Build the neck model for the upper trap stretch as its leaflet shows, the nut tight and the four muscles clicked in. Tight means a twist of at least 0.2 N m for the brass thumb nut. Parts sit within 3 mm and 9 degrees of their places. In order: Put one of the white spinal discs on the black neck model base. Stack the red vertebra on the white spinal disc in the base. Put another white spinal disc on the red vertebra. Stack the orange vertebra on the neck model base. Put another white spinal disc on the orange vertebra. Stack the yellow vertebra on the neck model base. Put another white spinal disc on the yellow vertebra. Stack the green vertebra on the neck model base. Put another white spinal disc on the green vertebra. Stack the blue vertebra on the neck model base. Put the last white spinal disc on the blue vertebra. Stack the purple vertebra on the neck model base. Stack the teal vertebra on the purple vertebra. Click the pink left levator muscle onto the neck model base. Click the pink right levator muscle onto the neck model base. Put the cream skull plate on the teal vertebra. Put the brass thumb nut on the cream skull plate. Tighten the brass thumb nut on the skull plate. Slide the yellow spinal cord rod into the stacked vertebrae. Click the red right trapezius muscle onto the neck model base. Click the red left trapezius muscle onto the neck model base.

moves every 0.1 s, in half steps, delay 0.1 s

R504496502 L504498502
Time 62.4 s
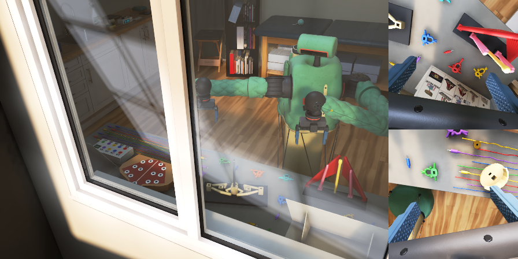C532 R501761680500600500401500512110e479761792 L622749597500600500599500488110e736747611

B500499500
B500495499
L501496503 B500489499
B500484498
R497500503 B500479497
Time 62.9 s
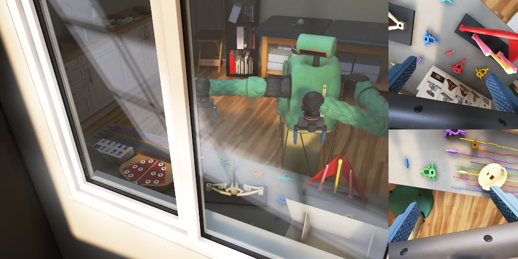C532 R499761681500600500401500512110e477761792 L619749598500600500599500488110e733747611

B500473496
B500469496
B500465495
B500461495
B500457494
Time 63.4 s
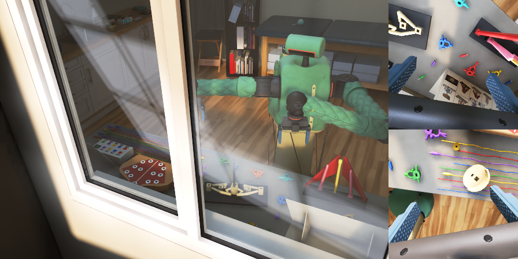C532 R483761685500600500401500514110e463761797 L603749600500600500599500487110e716747612

B500454494
B500452493
B500449493
B500449493
B500448493
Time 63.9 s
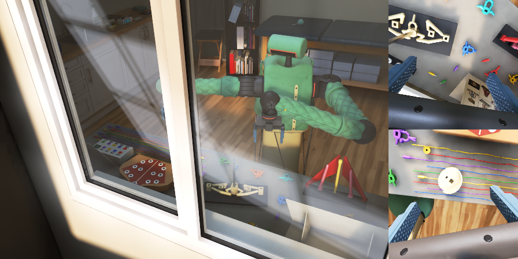C532 R457761692500600500401500516110e440761805 L575749605500600500599500484110e689747614

B500449493
B500449493
B500450493
B500452494
B500453494
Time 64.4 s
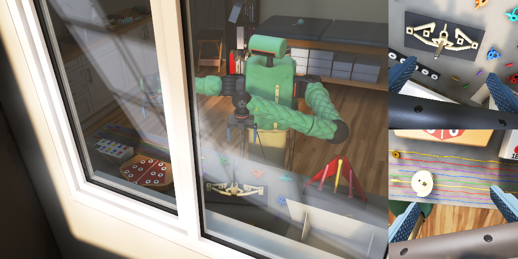C532 R426761702500600500402500519110e415761814 L541749611500600500598500482110e659747617

B500458494
B500461494
B500465495
B500469496
B500474497
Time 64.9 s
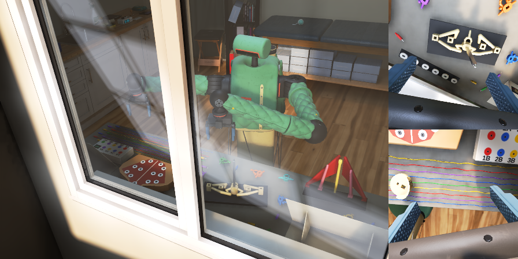C532 R404761710500600500402500520110e394761822 L517749617500600500598500480110e634747620

B500479497
B500484498
B500489499
hold
hold
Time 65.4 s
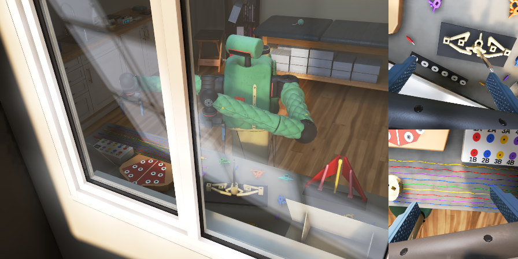C532 R395761713500600500402500521110e384761825 L507749619500600500598500479110e623747622

hold
hold
hold
hold
R502494501 L504494502
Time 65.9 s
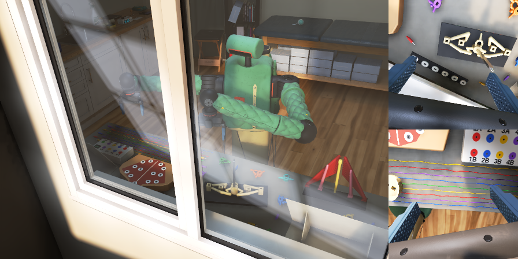C532 R395761713500600500402500521110e384761826 L508749619500600500598500479110e622747622

R504486502e498486495 L504488502e491494500
R504476502e498478495 L504478502e491484500
R504470502e498470495 L504470502e491476500
R504464502e498464495 L504464502e491470500
R504456502e498454495 L504456502e489462499
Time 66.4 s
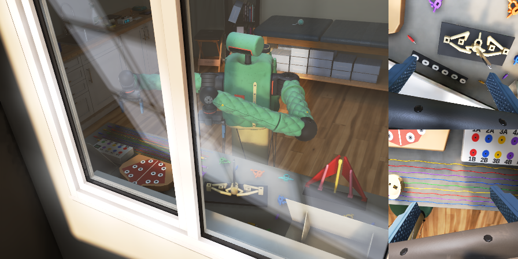C532 R395758713500600500402500521110e384757825 L508746619500600500598500479110e622743622

R503450503e498448495 L503450503e491456500
R503444503e497448492 L503446503e488454501
R504442502e496452489 L504444502e487454500
R502444501e496452489 L502444501e487454500
R502448501e497450492 L502448501e488454501
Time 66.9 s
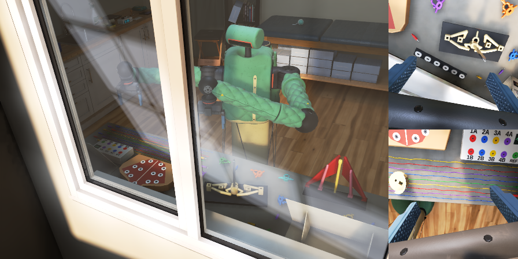C532 R395744713500600500402500521110e384746825 L508732619500600500598500479110e622731622

R504456502e498454495 L504458502e489460499
R504456502e498456495 L504456502e491462500
R504450502e498450495 L504450502e488456501
R504452502e497454492 L503452503e488458501
R503464503e498464495 L503466503e491472500
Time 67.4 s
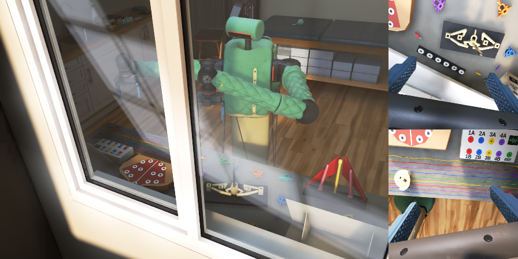C532 R395732713500600500402500521110e384734825 L508720619500600500598500479110e622719622

R502460501e499460493 L504462502e488468501
R502454501e498452495 L504454502e488458501
R504454502e497454492 L504454502e487458500
R505458504e499460493 L503460503e488466501
R504452502e497454492 L503454503e487460500
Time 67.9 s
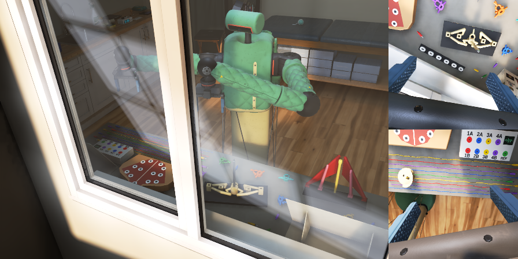C532 R395723713500600500402500521110e384724825 L508711619500600500598500479110e622709622

R504454502e498452495 L504452502e488458501
R504460502e498456495 L504458502e488464501
R504464502e499462493 L504464502e488470501
R502458501e497458492 L504460502e489462499
R502452501e498452495 L504454502e488458501
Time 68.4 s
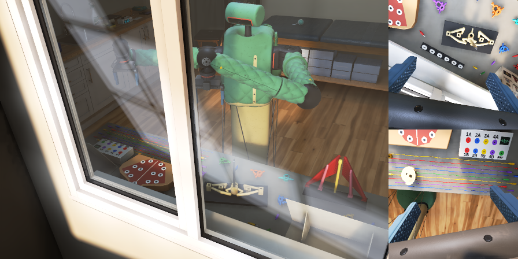C532 R395713713500600500402500521110e384714825 L508701619500600500598500479110e622699622

R503450503e498452495 L503452503e487458500
R505452504e499454493 L503454503e487460500
R504450502e497450492 L503450503e487456500
R504448502e497446492 L504448502e488452501
R504454502e497452492 L504454502e488458501
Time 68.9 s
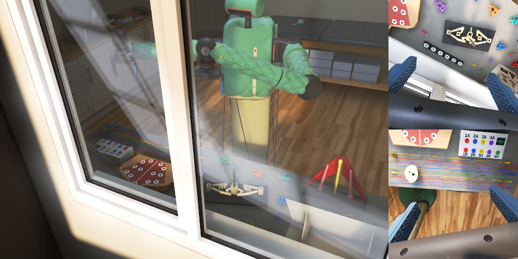C532 R395700713500600500402500521110e384702825 L508688619500600500598500479110e622688622

R504462502e497462492 L504462502e487468500
R504460502e497460492 L503462503e487468500
R504454502e497454492 L501456503e487460500
R503456503e498452495 L504456502e488460501
R503458503e497458492 L505458503e489464499
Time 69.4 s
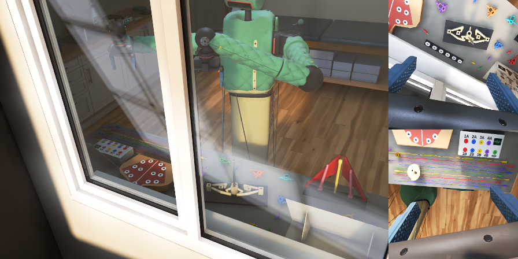C532 R395689712500600500402500521110e384691825 L507678619500600500598500479110e622677622

R504464502e498458495 L505464503e487468500
R504468502e499458497 L504470502e489470499
R504478502e499468497 L503480503e488480501
R504486502 L503488503e488488501
Le488498501
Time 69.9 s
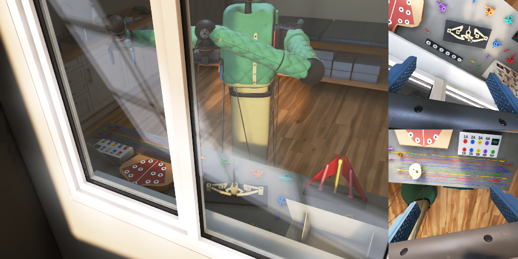C532 R395683713500600500402500521110e384682826 L508671619500600500598500479110e623668622

R504494502
hold
hold
hold
L498506504499506502460e493486501
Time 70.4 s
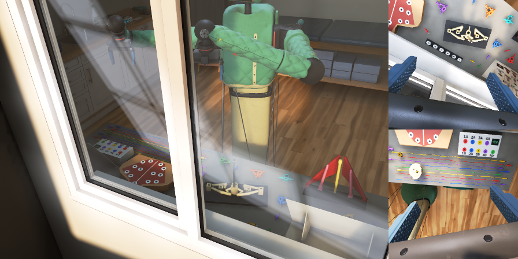C532 R395682712500600500402500521110e384682826 L507671619500600500598500479110e623668622

L490524502497516503460e502476501
L479556497492536503460e510460502
L468586492487552505461e505464503
L465600486484562506500e497496501
L463602485482566505500
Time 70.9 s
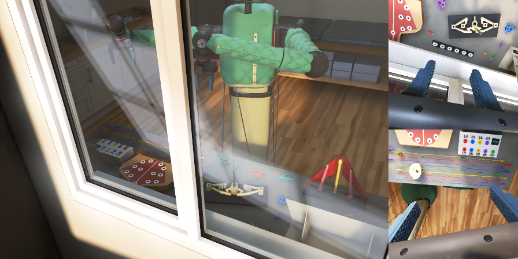C532 R395682713500600500402500521110e384682826 L503682618498600495590500457055e627661622

L466598487480568504500
L468592488479568502500
L471588487478566499500e483544499
Re498490495 L473586487477566498500e480552500
Re496492494 L475582488475564497500e482552501
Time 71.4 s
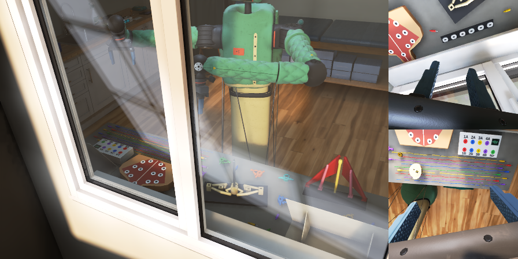C532 R395682712500600500402500521110e384682826 L493708613489598482550490414043e625670622

L475588488474566495500
L474578486473564492500
L476582485472564489500
L477578487473560487500
L477580487472560485500e472516503
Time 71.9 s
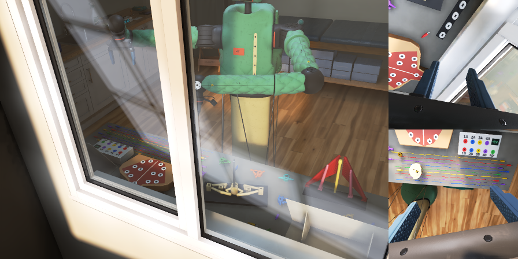C532 R395682713500600500402500521110e384681826 L485733609480592467487464407043e623680622

L477578487472560485500e468512503
L477580487470562484500
L477578487469560481500
L478578485468556479500
L476584485466556478500e448512507
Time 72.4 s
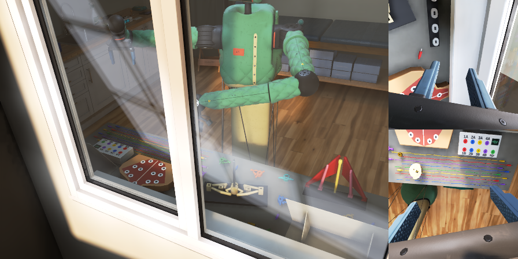C532 R395682713500600500402500521110e384682826 L478754605474586456437450441043e618683623

L476584485467556476500
L476584485467554476500
L476588485466554473500
L476592485465552471500e424518516
L475592482465550471500
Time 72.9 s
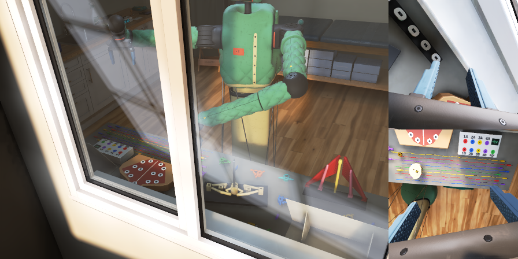C532 R395682713500600500402500521110e384681826 L471778600468578446409459496043e607685624

L473596481463550470500
L474602479464548468500
L474596479465542471500
L478588481470534473500e437576532
L485572484482522483500e461578528
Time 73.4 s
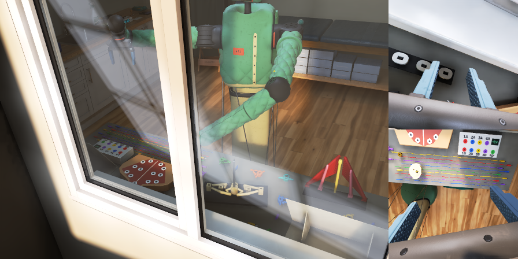C532 R395682713500600500402500521110e384681826 L463805594464568437410492543043e589692629

L492550488492510494500
L499522493
L502506501
hold
hold
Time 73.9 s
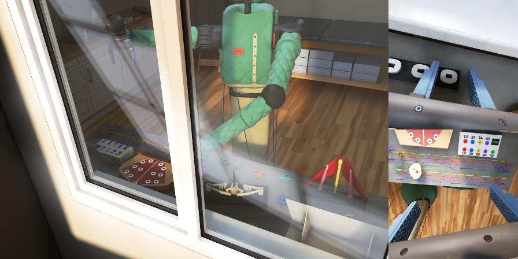C532 R395682713500600500402500521110e384681826 L461814592463567435413500550043e585702633

hold
hold
L504494502
hold
L503494503
L503496503
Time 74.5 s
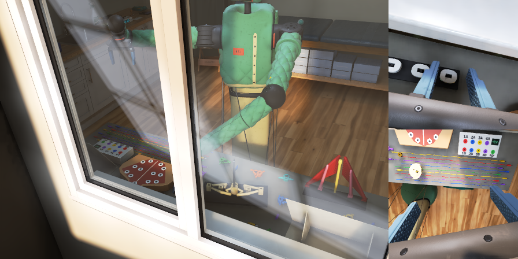C532 R395682713500600500402500521110e384681826 L461814592463567435413500550043e585702633

hold
hold
L503516499e492540512
L503536495e498568519
L502548492e489572524
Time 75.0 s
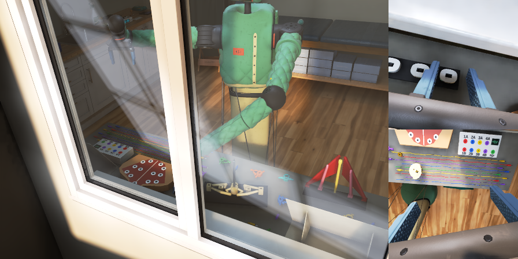C532 R395682713500600500402500521110e384681826 L461817592463567435413500550043e586704633

L499542488500498500500
L497534492
L498522495
L501510498
hold
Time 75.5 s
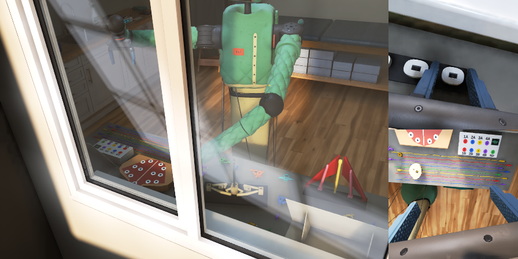C532 R395682713500600500402500521110e384681826 L460827589464567435413500549043e584716637

hold
L501496503500500500460
L501496503500500500460
L501496503500500500460
L504496502500500500460
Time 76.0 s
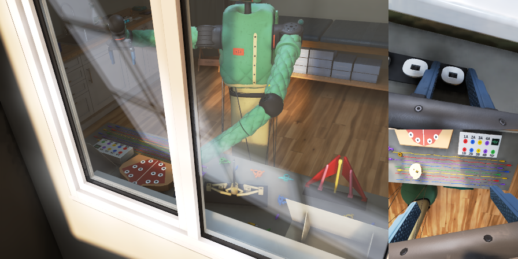C532 R395682713500600500402500521110e384681826 L460827589464567435413500549042e584716637

L504496502500500500490
L504496502500500500490
L502494501500500500490
L502486501
L501476503
L503464503
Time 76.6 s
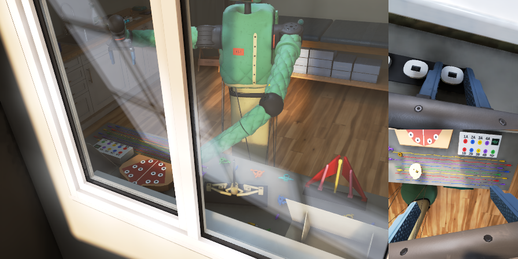C532 R395682713500600500402500521110e384681826 L460825589464567435413500549034e584715637

L504456502
L504454500
L504462502
L502476501
L502488501
